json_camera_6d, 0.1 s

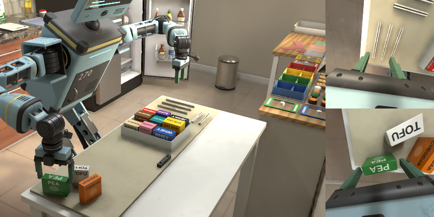R -382 245 1291, -5 90 43, 98 13 -15, 108. L 93 -160 1989, -5 90 43, -48 35 -80, 56. Base. Camera 876, 5 -90 -43
{"right": {"position": [-0.382, 0.245, 1.291], "rotation": [0.189, -0.411, 0.892, 0.981, 0.125, -0.150], "gripper": 0.108}, "left": {"position": [0.093, -0.160, 1.989], "rotation": [0.876, 0.246, -0.415, -0.480, 0.355, -0.802], "gripper": 0.056}, "base": [0.000, 0.000, 0.000]}

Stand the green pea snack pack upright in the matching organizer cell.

{"right": {"position": [-0.382, 0.250, 1.294], "rotation": [0.188, -0.411, 0.892, 0.981, 0.124, -0.150], "gripper": 0.080}, "left": {"position": [0.093, -0.160, 1.990], "rotation": [0.876, 0.245, -0.415, -0.480, 0.355, -0.802], "gripper": 0.056}, "base": [0.000, 0.000, 0.000]}
